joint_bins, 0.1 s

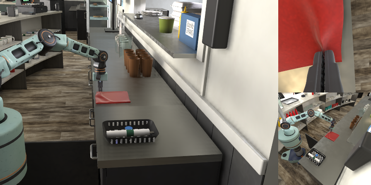R joints -17 72 -38 51 35 70 121, 752 9 1, -7 -7 -100, -72 70 0, 2. Torso joints 210. Camera -526 -1164 642, 77 53 -34, 58 -81 4

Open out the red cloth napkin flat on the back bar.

130 116 132 145 132 119 116 0 128
